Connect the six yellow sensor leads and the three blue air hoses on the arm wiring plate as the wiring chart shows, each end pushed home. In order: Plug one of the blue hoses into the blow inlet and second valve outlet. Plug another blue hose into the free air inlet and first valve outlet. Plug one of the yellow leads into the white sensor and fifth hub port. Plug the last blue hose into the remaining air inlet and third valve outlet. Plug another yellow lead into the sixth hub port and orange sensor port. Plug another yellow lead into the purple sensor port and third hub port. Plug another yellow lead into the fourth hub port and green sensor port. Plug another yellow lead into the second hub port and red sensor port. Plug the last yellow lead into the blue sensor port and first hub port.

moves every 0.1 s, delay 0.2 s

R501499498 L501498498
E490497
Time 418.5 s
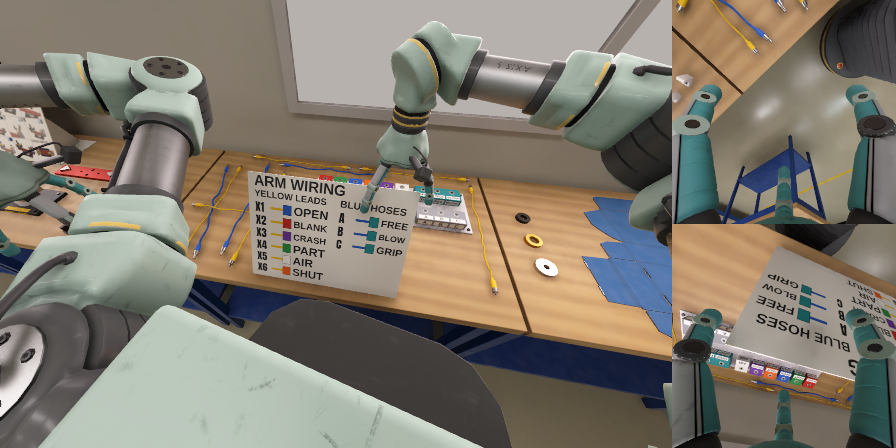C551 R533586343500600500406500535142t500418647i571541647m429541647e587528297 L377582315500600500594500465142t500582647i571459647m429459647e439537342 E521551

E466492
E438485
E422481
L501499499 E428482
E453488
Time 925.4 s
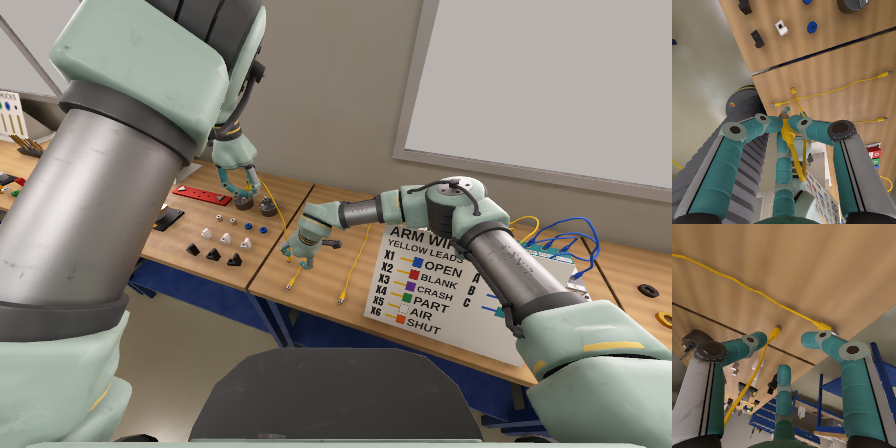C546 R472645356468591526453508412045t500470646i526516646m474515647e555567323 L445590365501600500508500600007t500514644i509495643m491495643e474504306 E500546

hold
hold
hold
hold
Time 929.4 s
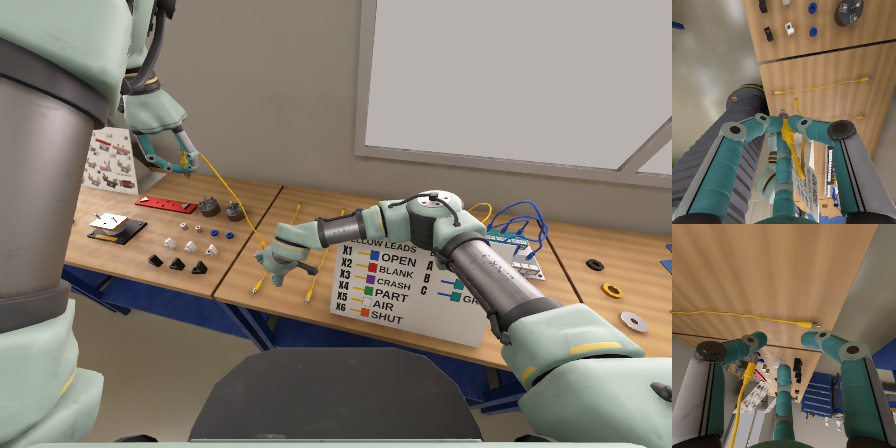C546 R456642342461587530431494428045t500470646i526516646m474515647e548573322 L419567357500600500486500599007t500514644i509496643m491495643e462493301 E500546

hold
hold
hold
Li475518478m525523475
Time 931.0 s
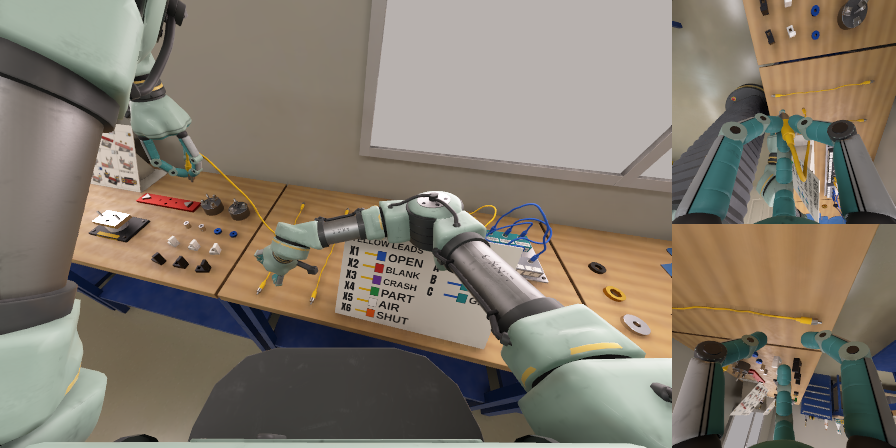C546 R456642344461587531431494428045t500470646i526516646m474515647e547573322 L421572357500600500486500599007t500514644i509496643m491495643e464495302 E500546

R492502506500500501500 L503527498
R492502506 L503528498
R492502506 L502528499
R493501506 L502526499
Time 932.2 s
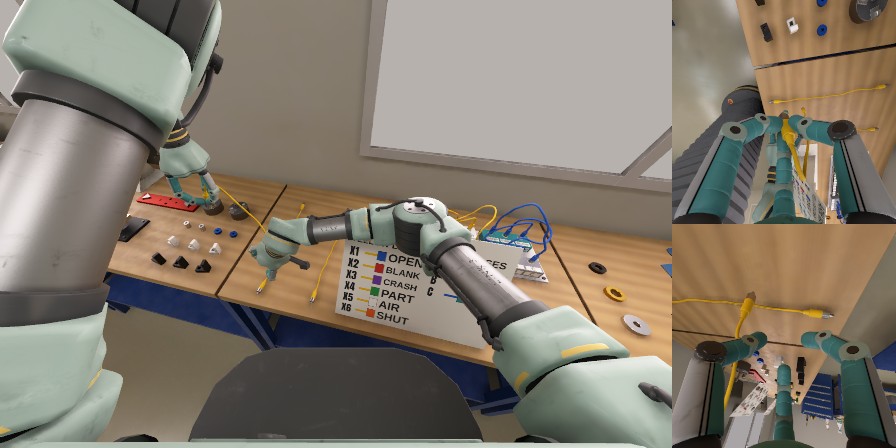C546 R450644348460586530431493428045t500470646i526516646m474515647e541576320 L421589357500600500486500599007t500514644i509496643m491495643e465503308 E500546

hold
hold
L501496498
L501493498
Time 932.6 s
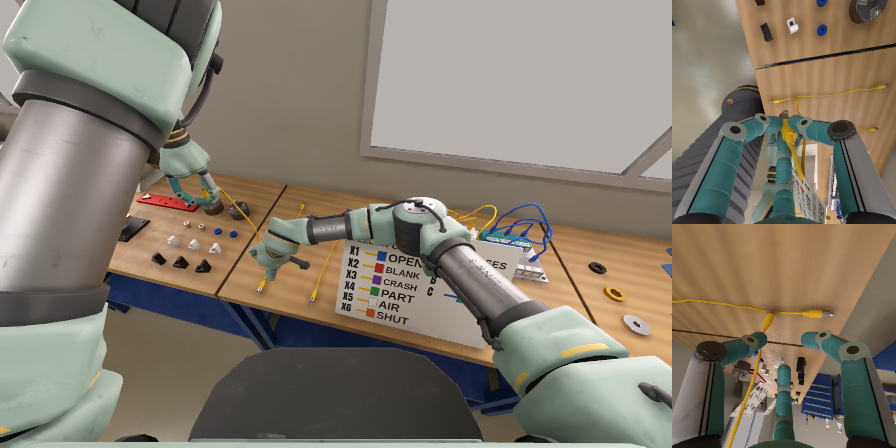C546 R450644348460586530431493428045t500470646i526516646m474515647e541576320 L421589357500600500486500599007t500514644i509496643m491495643e465503308 E500546

L501487498
L501482499
L501480499
L501481499
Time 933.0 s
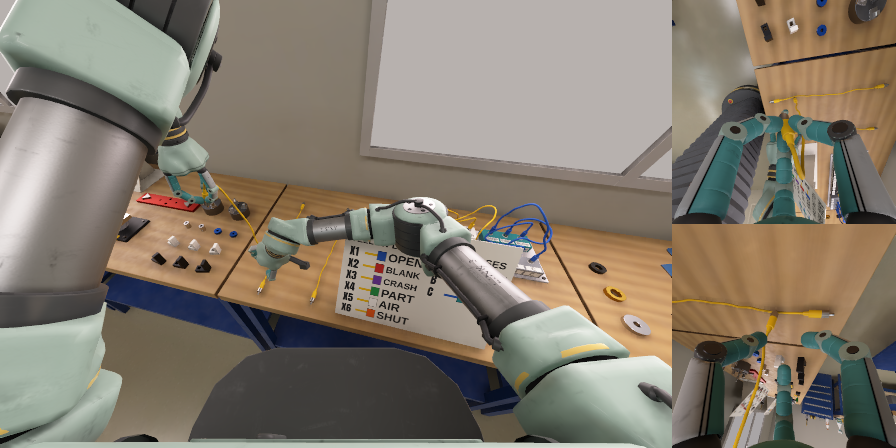C546 R450644348460586530431493428045t500470646i526516646m474515647e541576320 L421586357500600500486499599007t500514644i509496643m491495643e465501307 E500546

L501486498
L501492498
L502500498
L501506499
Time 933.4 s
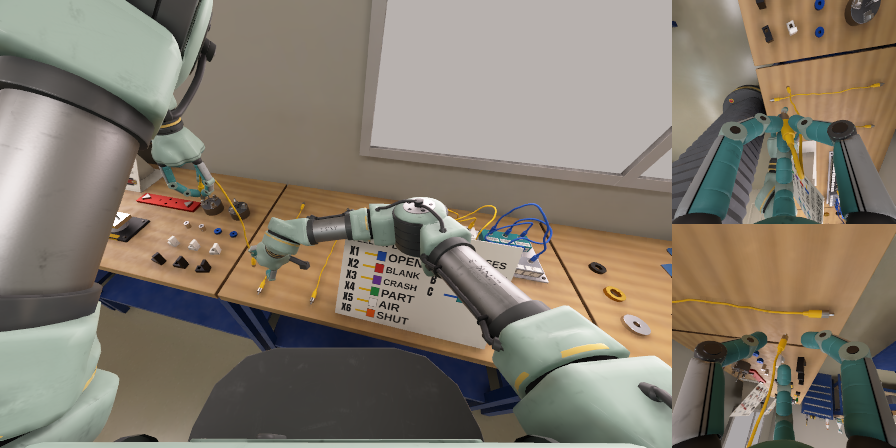C546 R450644348460586530431493428045t500470646i526516646m474515647e541576320 L421582357500600500486500599007t500514644i509496643m491495643e465500306 E500546

L501511499
L501514499
L501514498
L501513498e496508506
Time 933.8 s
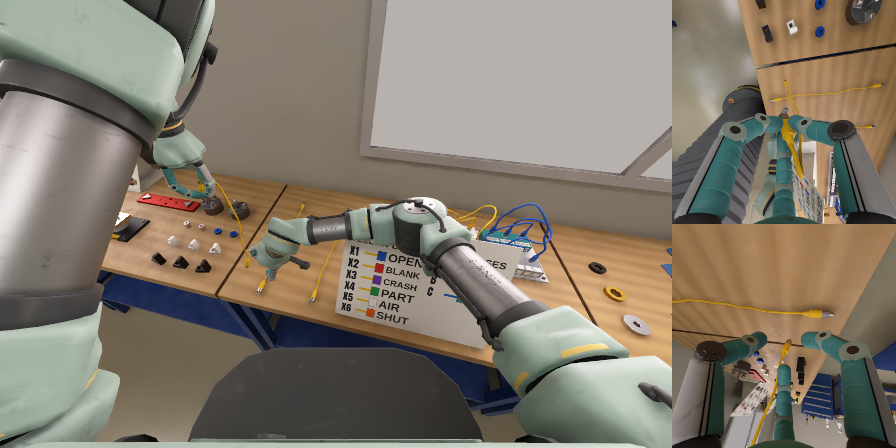C546 R450644348460586530431493428045t500470646i526516646m474515647e541576320 L421585357500600500486500599007t500514644i509496643m491495643e465501307 E500546

L502510498
L502507498
hold
hold
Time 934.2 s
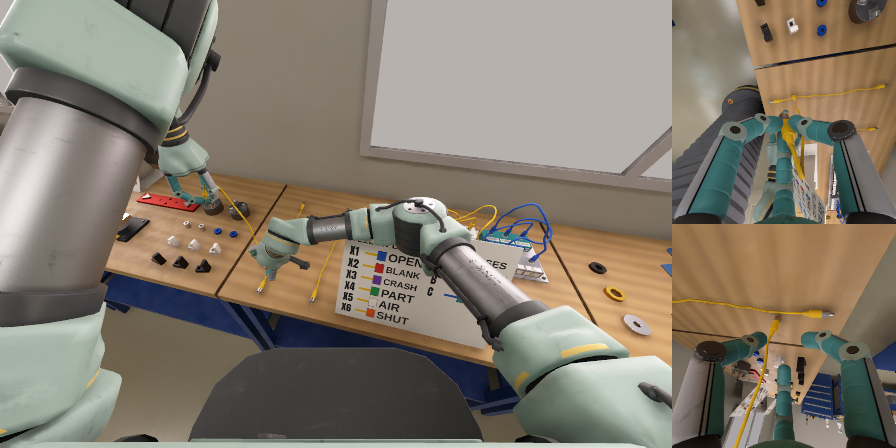C546 R450644348460586530431493428045t500470646i526516646m474515647e541576320 L421589357500600500486500599007t500514644i509496643m491495643e465502307 E500546

R501498499 L501499499
hold
hold
hold
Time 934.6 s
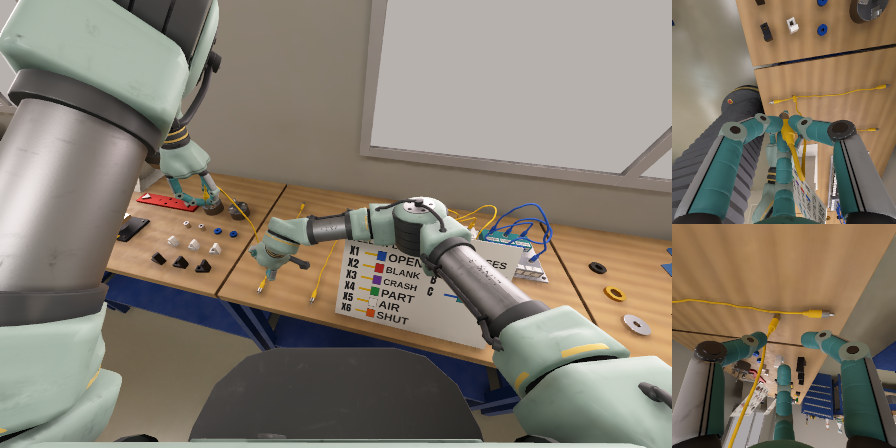C546 R450644348460586530431493428045t500470646i526516646m474515647e541576320 L421590357500600500486500599007t500514644i509496643m491495643e465502308 E500546

R502501496500498499500
R503505493501496498500
R503513494502492496500
R501521499503488495500
R495525510502489495500
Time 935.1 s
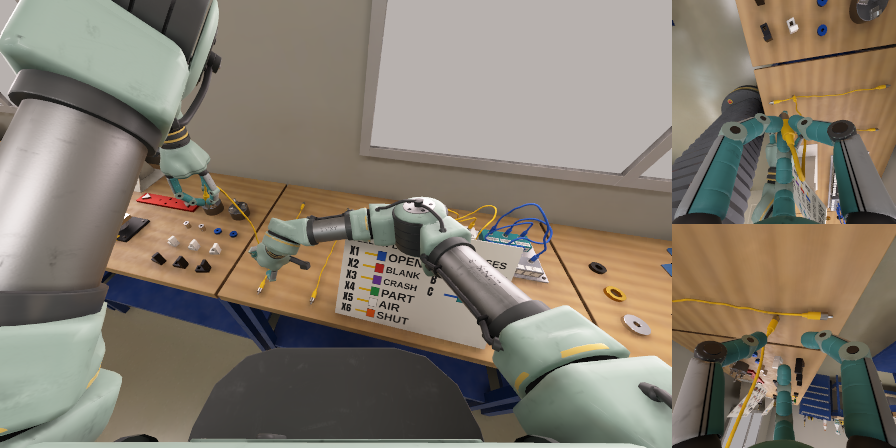C546 R450645347460587530433495426045t500470646i526516646m474515647e541576320 L421590357500600500486500599007t500514644i509496643m491495643e465502308 E500546

R488526521502491496500
R484525527
R482524528
R485523523
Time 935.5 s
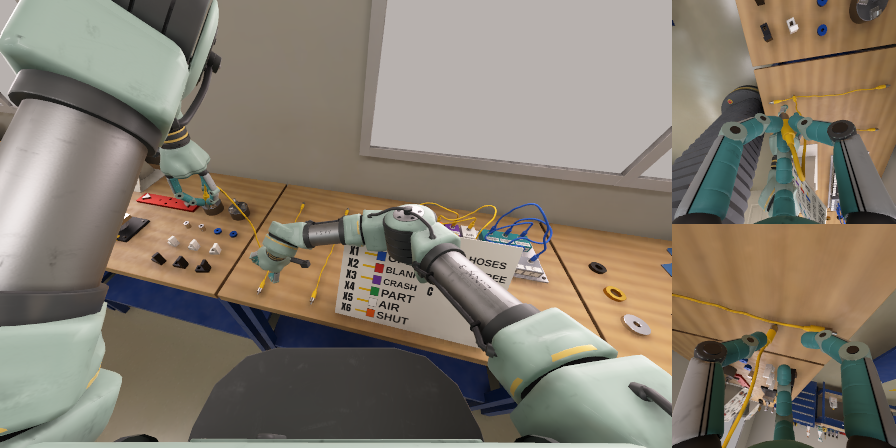C546 R447654352462588527441499419045t500470646i526516646m474515647e535580317 L421590357500600500486500599007t500514644i509496643m491495643e465502308 E500546

R489520516t500504500i497498500m504498500
R494515509t500512500i490494500m510494500
R497509504
Rt500504499i495497499m506496498
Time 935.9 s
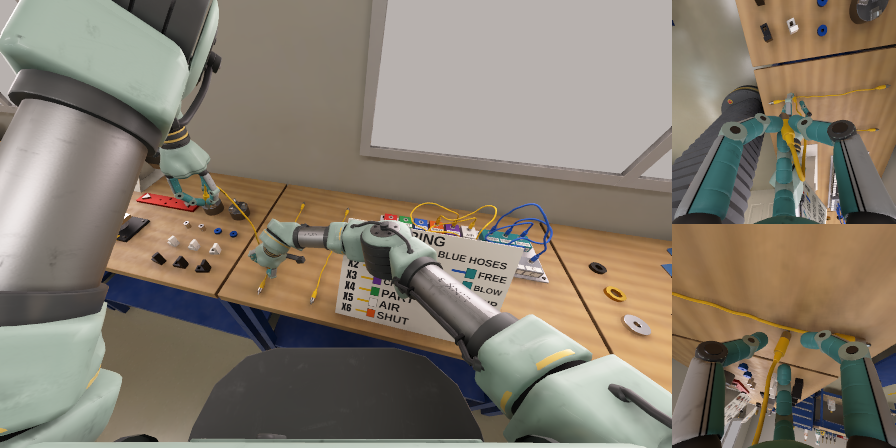C546 R443661359462588527442500419037t500474647i523514646m477514647e526585312 L421590357500600500486500599007t500514644i509496643m491495643e465502308 E500546

Rt500514494i482489491m519489490
R501499498t500503499i497498498m504498498
Rt500511495i487492493m513492493
Rt500517491i481489488m518489488 Lt500472480i477519479m524523475
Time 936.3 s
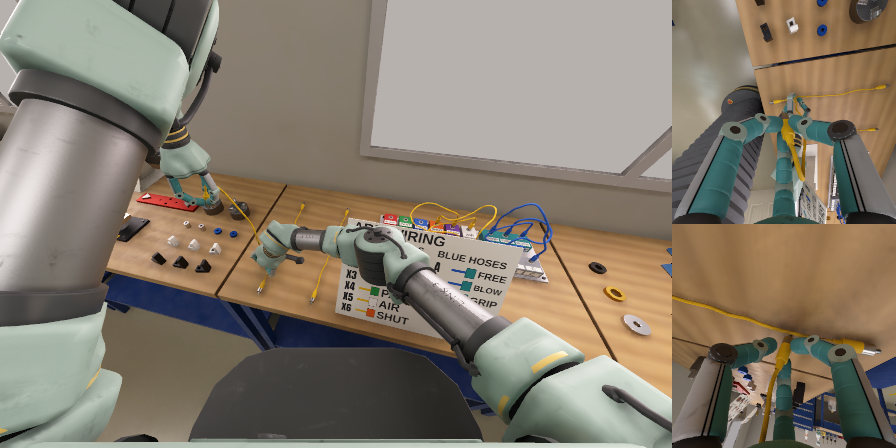C546 R442662359462588527442500419011t500485644i511507643m490506643e524586311 L421590357500600500486500599007t500514644i509496643m491495643e465502308 E500546

Rt500515492i483490489m517490489
Rt500512494i487492492m513492492
Rt500514493i485491490m515490490
Rt500519489i478487484m521487484
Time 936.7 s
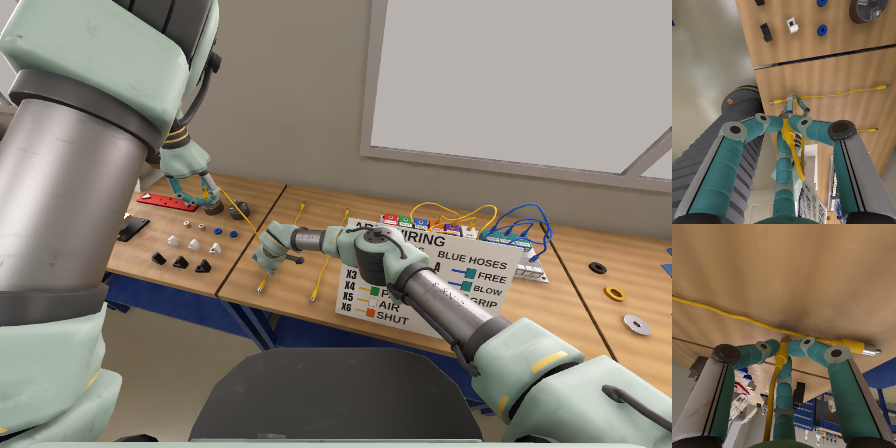C546 R442662359462588527442500419008t500486644i510506643m491506642e524586311 L421590357500600500486500599007t500514644i509496643m491495643e465502308 E500546

Rt500520488i478487483m522486483
Rt500519488
Rt500522486i476485480m524485480
Rt500524484i473484477m526484478
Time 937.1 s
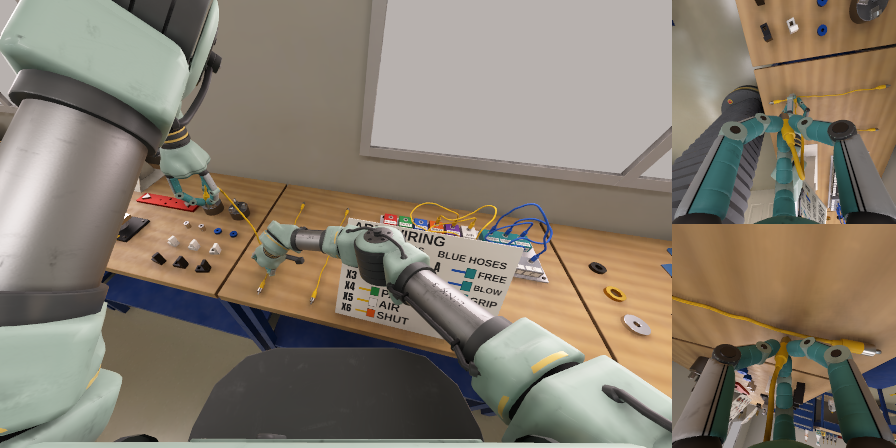C546 R442662359462588527442500419008t500487644i510506643m491506642e524586311 L421590357500600500486500599007t500514644i509496643m491495643e465502308 E500546

Rm526483477
hold
Rt500524484
hold
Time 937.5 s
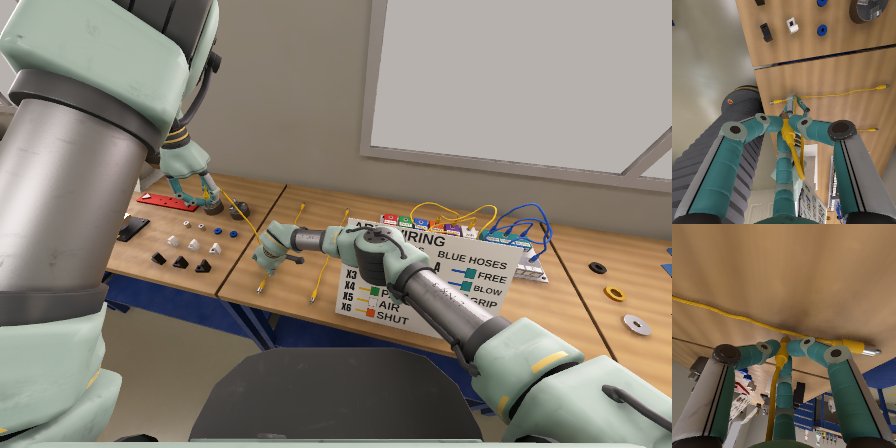C546 R442662359462588527442500419007t500487644i510506643m492506642e524586311 L421590357500600500486500599007t500514644i509496643m491495643e465502308 E500546

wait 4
R502491498 L500503498
R504483498 L499509498
R506468499 L497519498
R508455499 L495528498
R509445500 L494534498
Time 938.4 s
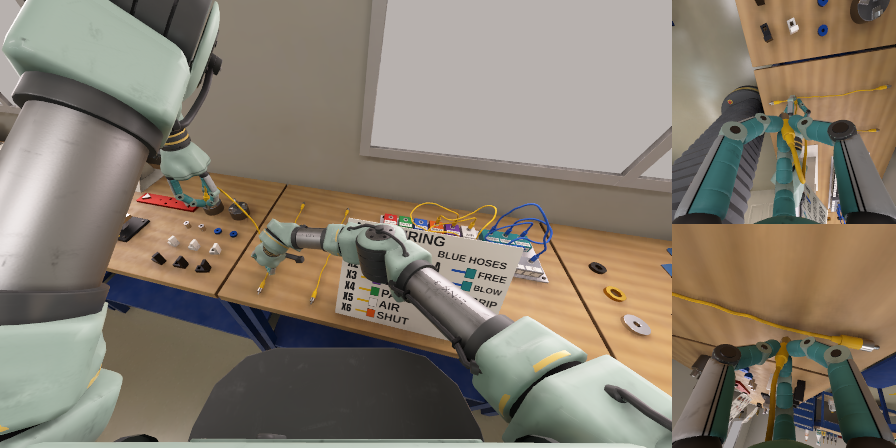C546 R443657359462588528442500419007t500487644i510506643m492506642e526584313 L421593357500600500486500599007t500514644i509496643m491495643e464504309 E500546

R509443499 L493536498
R508451499e513466513 L494530497e497525515
R506462498m525482477 L496522497e500523512
R505476498 L498513497
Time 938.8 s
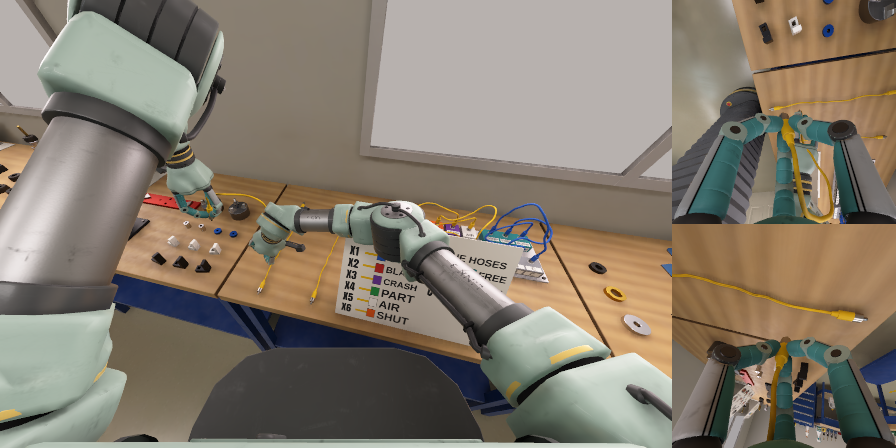C546 R446641360462588528441500419007t500487644i510506643m492506642e532573318 L418604357500600500486500599007t500514644i509496643m491495643e462509312 E500546

hold
hold
Li477518480m524523476
hold
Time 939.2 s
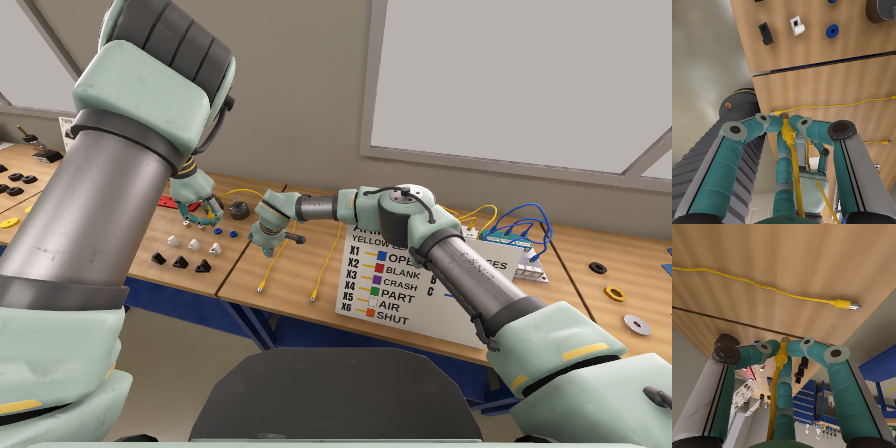C546 R446637359462588528442500419007t500487644i510506643m492505642e534568320 L418607357500600500486500599007t500514644i509496643m491495643e463513314 E500546

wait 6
R505493499499500499500 L503496502500498500500
R510488499499499498500 L505493506501496500500
R519477500497498496500t500525483m524482478 L508489512502493499500
R528468501496497494500 L511486518503491498500
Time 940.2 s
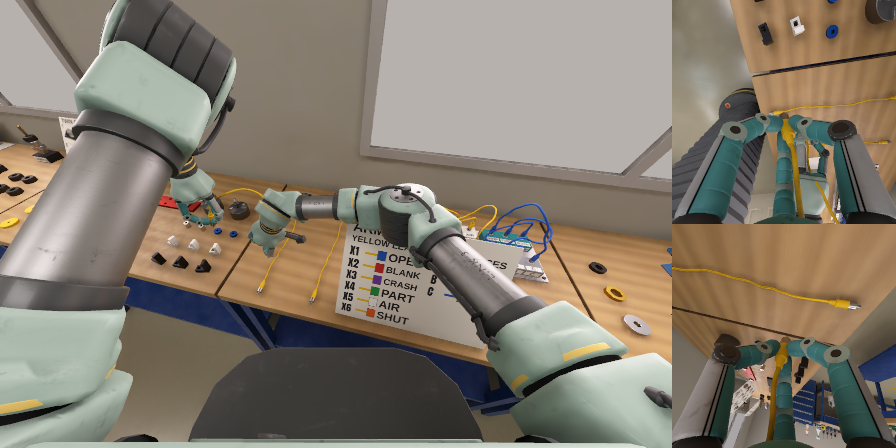C546 R447636360462589527442500419007t500487644i510506643m492505642e534567320 L418606358500600500484500599007t500514644i509496644m491495643e463513314 E500546

R537457502495496493500 L514482525504488497500
R544450502494495492500 L516479529505485496500
R548446502493495491500 L518477532506483496500
R550443502492494490500 L519477533506483495500
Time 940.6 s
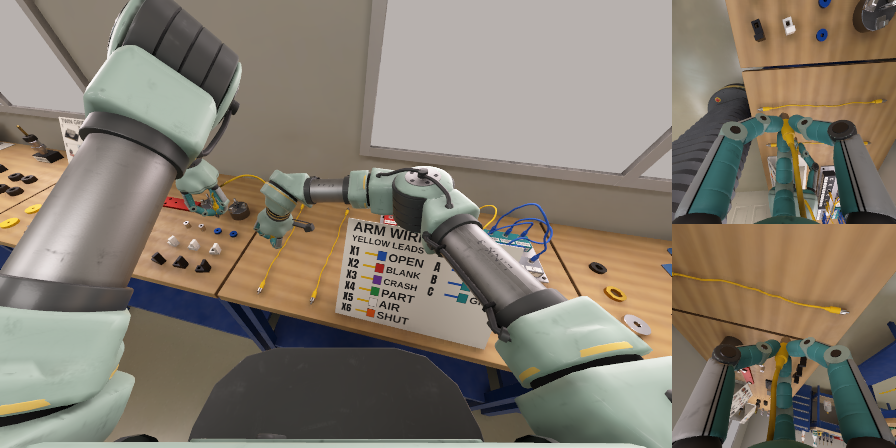C546 R457625360468592522445500417007t500487644i510506643m491505642e541558323 L421602365502600504473497596007t500515644i509496644m491495643e464514314 E500546

R550443502492494490500 L519476534506483495500
R550442503492494490500 L518476534506483495500
R550443502492494491500 L518476534505483495500
R549443503492494491500 L518477534505483494500
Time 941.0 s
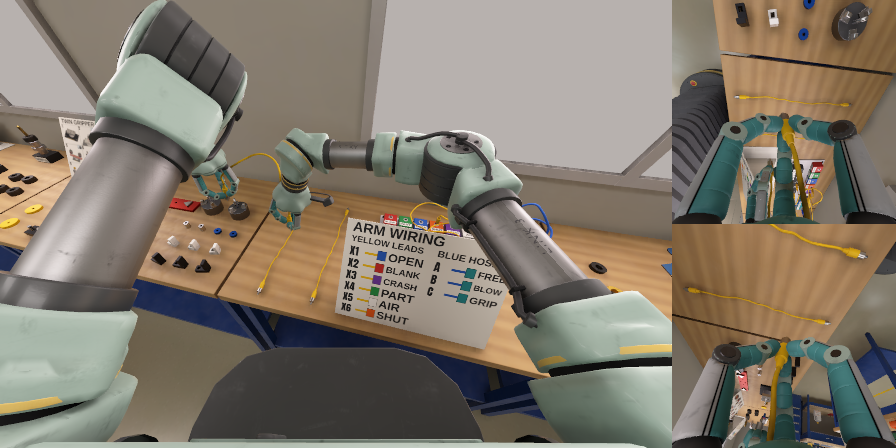C546 R472608361476596513450499414007t500487644i510506643m491505642e550543323 L427595376506599511456493589007t500515644i509496644m491495643e464515315 E500546

R546448502492495492500 L517478531505484494500
R541453501493495492500 L515480527504486495500
R532463501494496494500 L512484521503489496500
R523473500496497495500 L509489514502492497500
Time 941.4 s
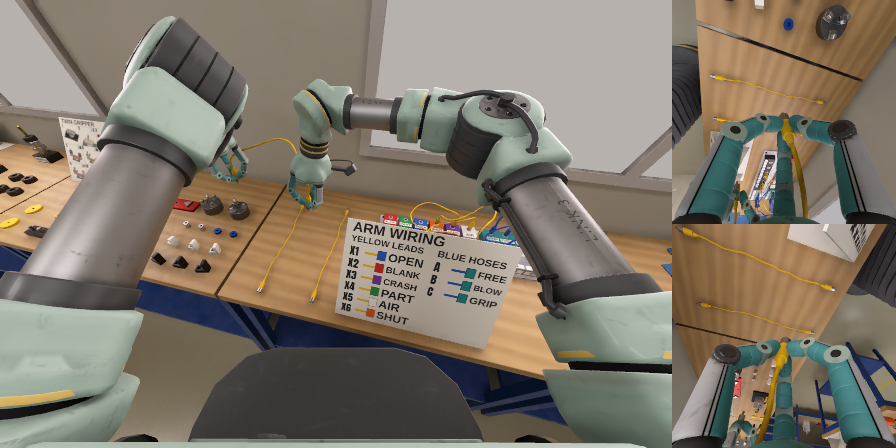C546 R487592363485599504454496411007t500487644i510506643m491505642e555531322 L432588387509598517440492580007t500515644i509496644m491495643e463518316 E500546

R514484499 L506493508
hold
L501497500
L501498498501500500500
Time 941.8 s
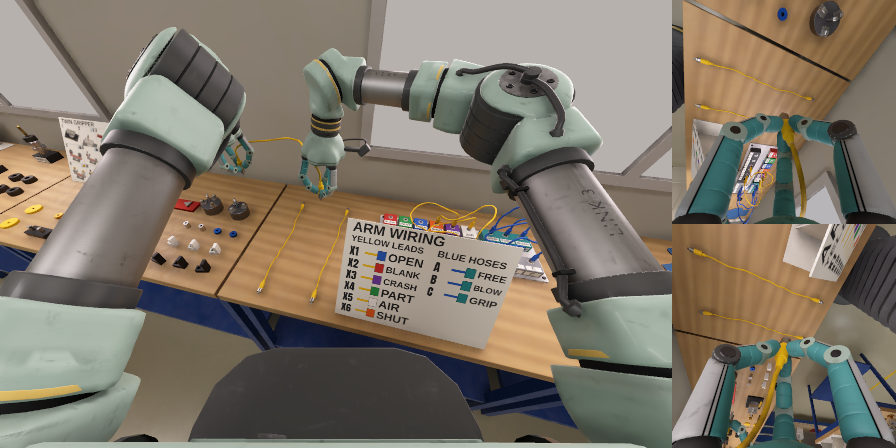C546 R493586363489599500457495410007t500487644i510506643m491505642e556526320 L434586391511598519435492575007t500515644i509496644m491495643e462519317 E500546

hold
L501498498
hold
B502493495
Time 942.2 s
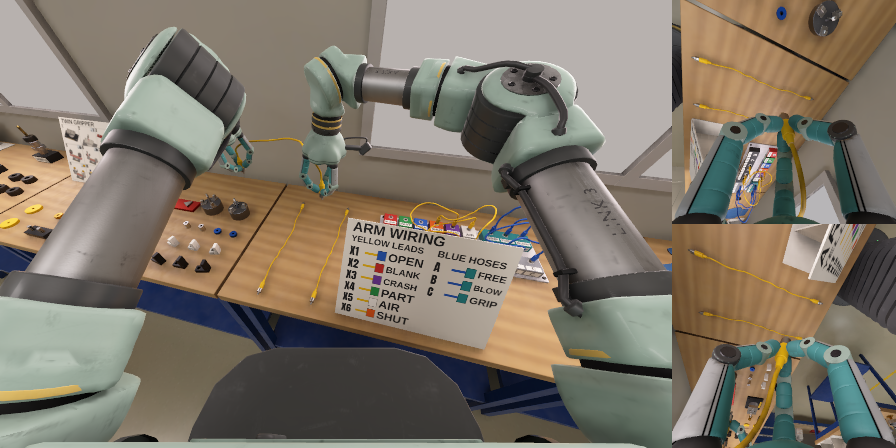C546 R493586363489599500457495410007t500487644i510506643m491505642e556526320 L434586391511597520435492575007t500515644i509496644m491495643e462519317 E500546

Ri474483477m524481478 B505481485
B508468475
B511456465
B513446458
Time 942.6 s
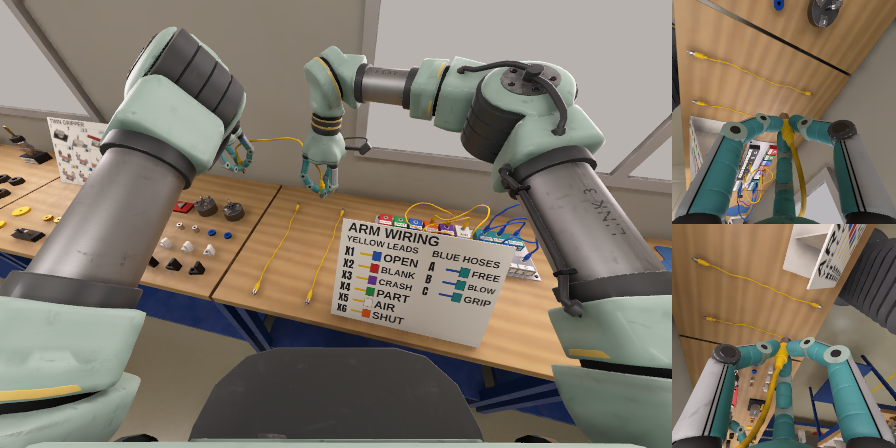C546 R495586363490600500457496410007t500487644i510506643m491505642e557526321 L436586392511597520435492575007t500515644i509496644m491495643e463519317 E500546

B514440453
R501498497500500501500 B514437451
R496497495 B514438452
B513443455
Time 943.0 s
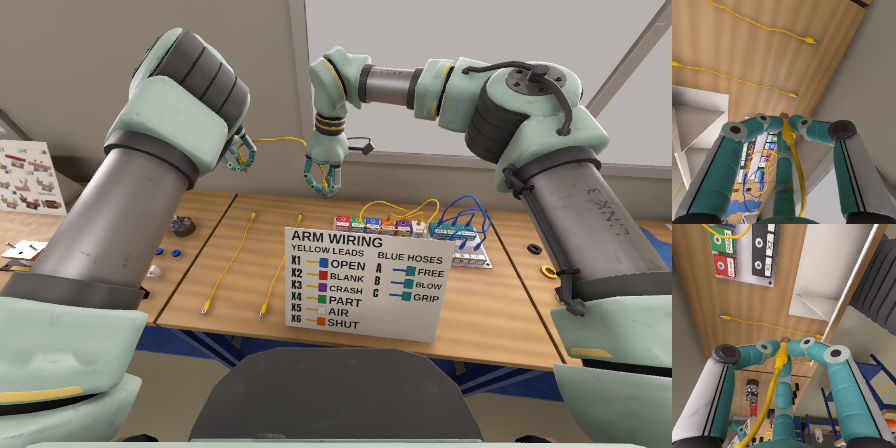C546 R493586363489599499456494410007t500487644i510506643m491505642e556526319 L435586391510598519435492575007t500515644i509496644m491495643e462519315 E500546

B511451461
B509461469
B506474479
B503487489
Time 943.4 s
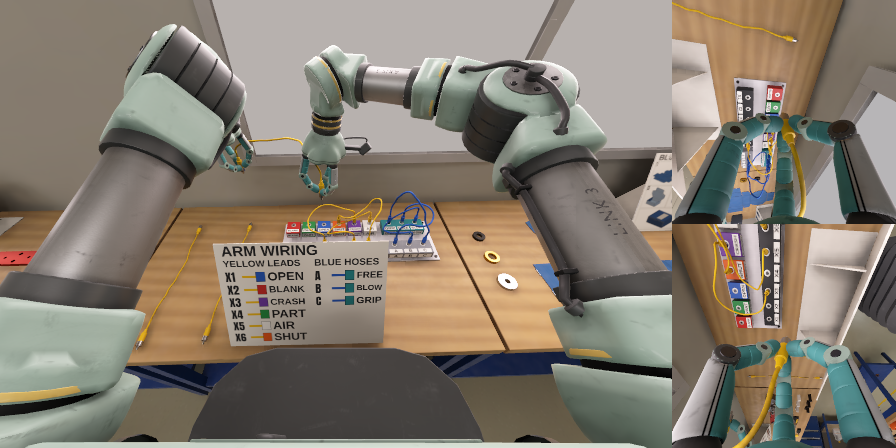C546 R492586362488599500457494410007t500487644i510506643m491505642e554526320 L433585390510598520435491575007t500515644i509496644m491495643e460519316 E500546

hold
hold
hold
hold
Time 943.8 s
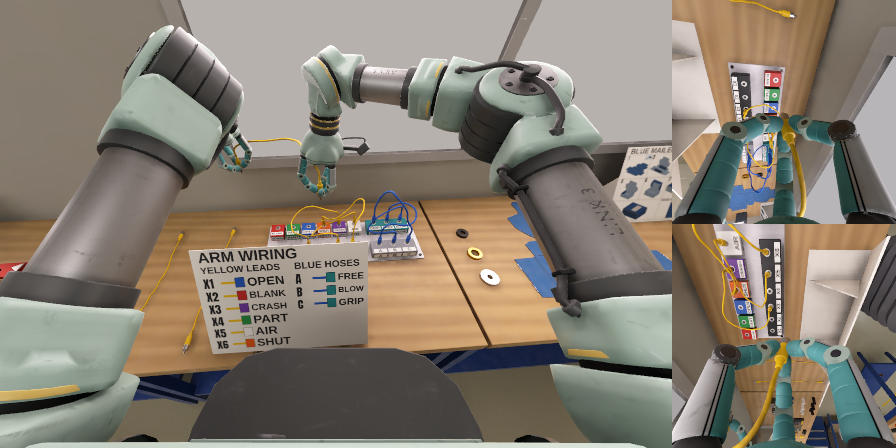C546 R492586362489599500457495410007t500487644i510506643m491505642e555526320 L433586391511597520435492575007t500515644i509496644m491495643e461519317 E500546

hold
Rt500526482i474483478m523481479
hold
hold
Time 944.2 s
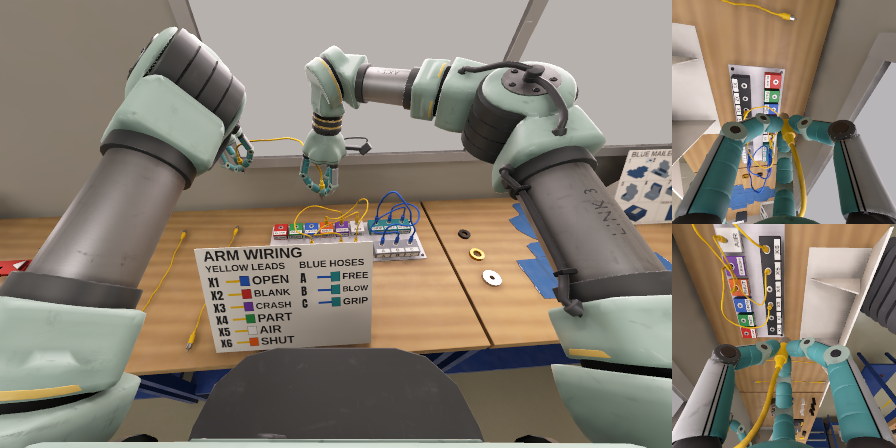C546 R493586363489599500457495410007t500487644i510506643m491505642e556526320 L434586391510597520435492575007t500515644i509496644m491495643e462519317 E500546

hold
hold
hold
hold
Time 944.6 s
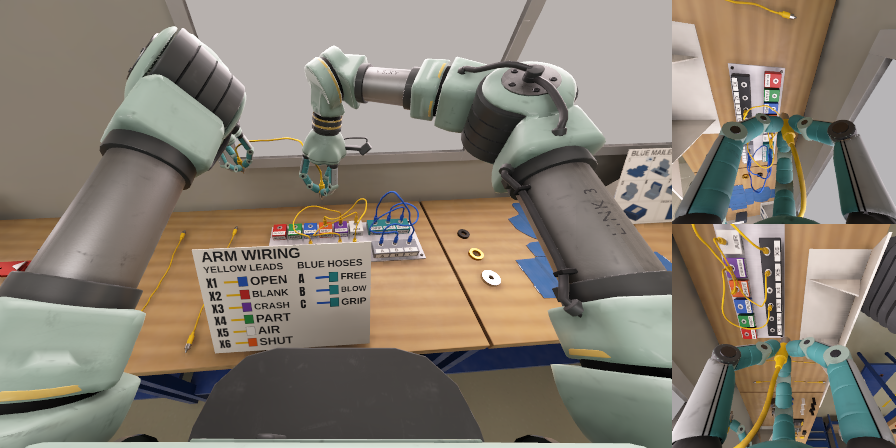C546 R493586363489599500457495410007t500487644i510506643m491505642e556526320 L434586391511597520435492575007t500515644i509496644m491495643e462519317 E500546

hold
R502504498 L502502498
R501510498 L501507498
R501522498 L501515498
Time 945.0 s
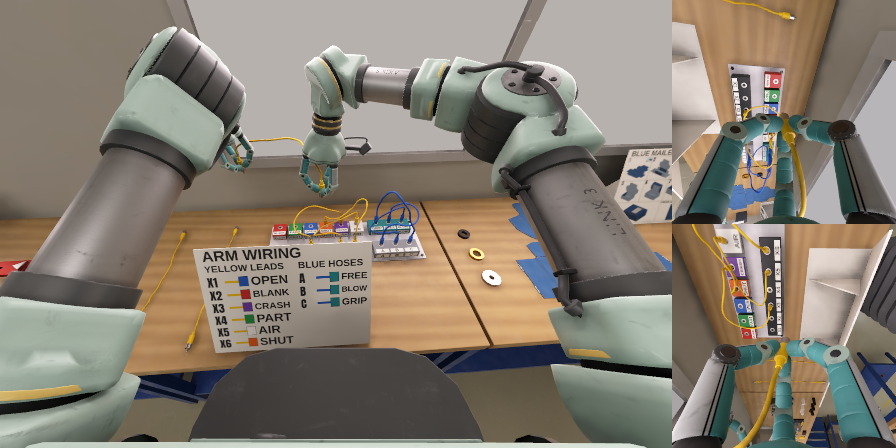C546 R493586363489599500457495410007t500487644i510506643m491505642e556526320 L434586391511597520435492575007t500515644i509496644m491495643e462519317 E500546

R501532498 L501522498
R502544499 L502530498
R502552499 L502535498i478518481m523524477
R502557499 L502539498
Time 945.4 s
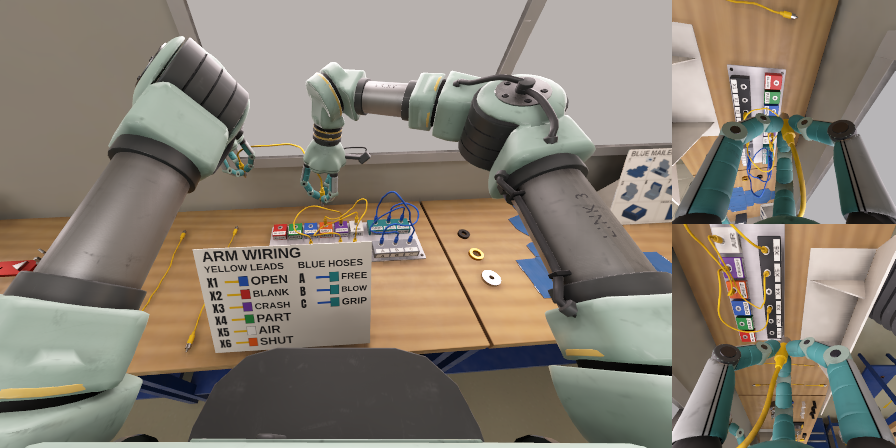C546 R493595363489599500457495410007t500487644i510506643m491505642e557531322 L434592391511597520435492575007t500515644i509496644m491495643e463522318 E500546

R502559498 L502541498
R502560498 L502541499
R502560498 L502541498
R501559498 L502541498
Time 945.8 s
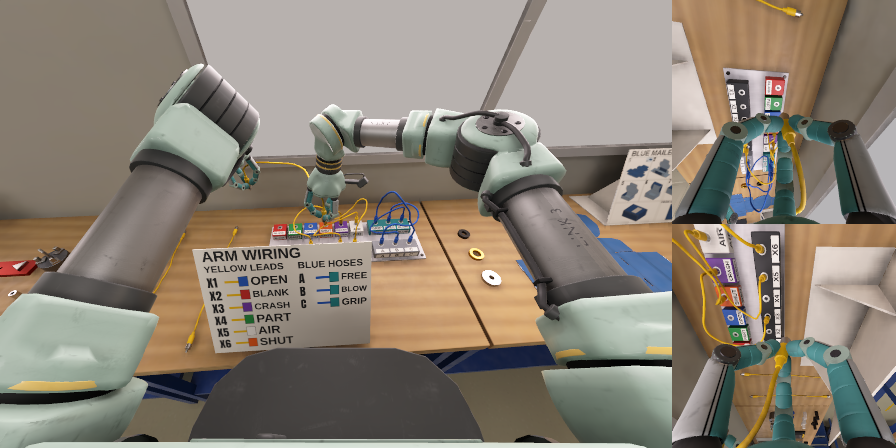C546 R493613363489599499457494410007t500487644i510506643m491505642e558543323 L435605391511597520435492575007t500515644i509496644m491496644e464529320 E500546

R501558499501501500500 L502540498501501500500
R501555502502501500500 L502539498
R501550506504501500500 L501536498
R501543513507500501500 L501533498e490524506
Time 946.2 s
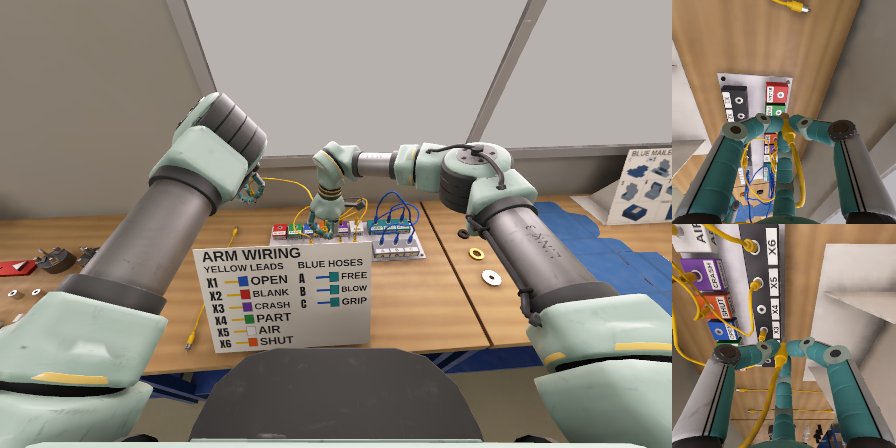C546 R493632363489599500456495410007t500487644i510506643m491505642e557555324 L435618391511597520435492576007t500515644i509496644m491496644e464536321 E500546

R500536518510500501500 L501529498e491523505
R500529522511500501500 L501525498e490521505
R499522521511500501500 L501520498
R500515518510500501500t500525483i471483475m528484475 L500514498
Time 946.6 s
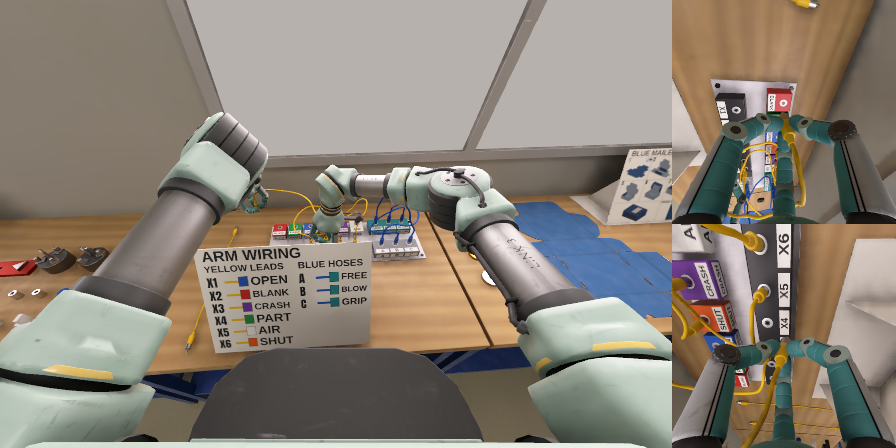C546 R493644369488599508456502410007t500487644i510506643m491505642e555564323 L436628391511597520435492576007t500515644i509496644m491496644e462542322 E500546

R500510513 L501510498
R501505507505500500500
hold
hold
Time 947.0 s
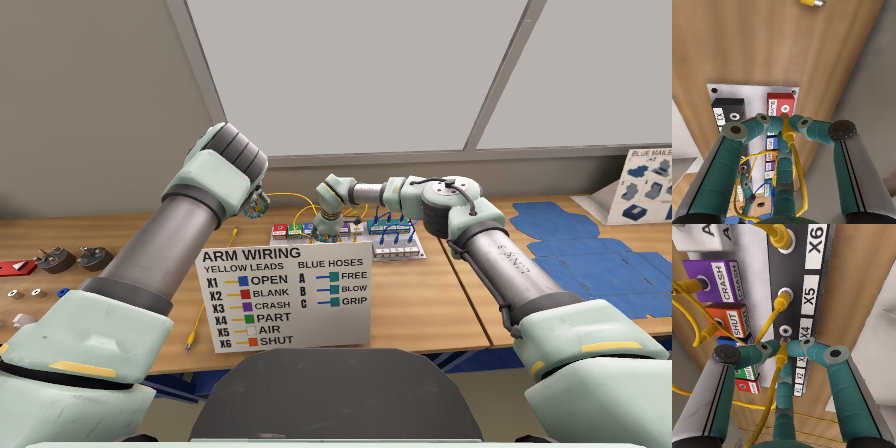C546 R493649374487598516456509411007t500487644i510506643m492506642e553567323 L436632391511597520435492576007t500515644i509496644m491496644e462545323 E500546

L500499498
hold
hold
hold
hold
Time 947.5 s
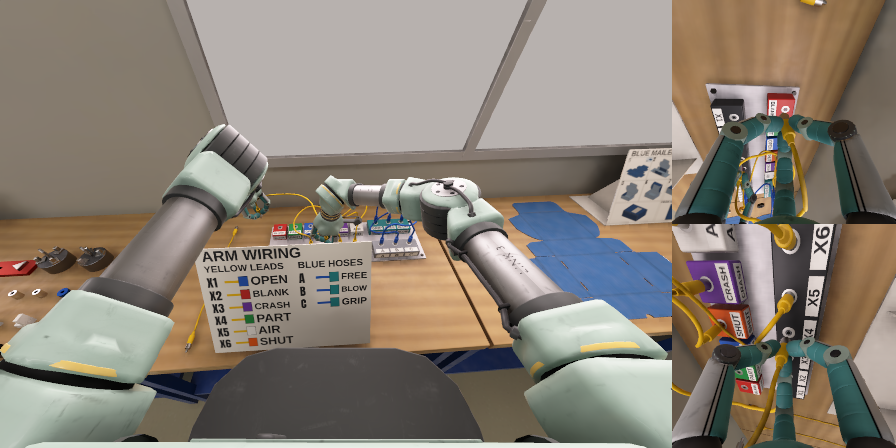C546 R493649375487598517456510411007t500487644i510506643m492506642e553567323 L435633391511597520435491576007t500515644i509496644m491496644e461545323 E500546

L500498498
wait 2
R500501498499500500500 L500498498
R499504498499500499500
R498506498
R498508498499500499500
R499509498499500499500
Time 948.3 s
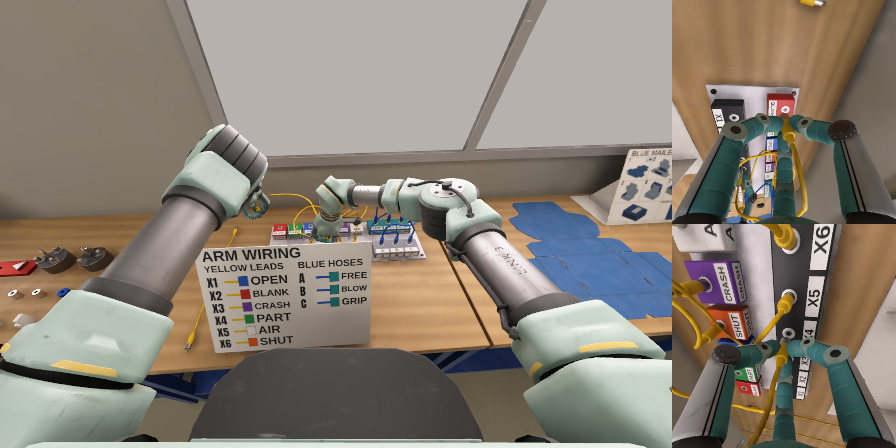C546 R493650375488598517456510411007t500487644i510506643m492506642e552568323 L435633391511597520435491576007t500515644i509496644m491496644e461545323 E500546

R500511498
R501512498
R501512498
R501513498
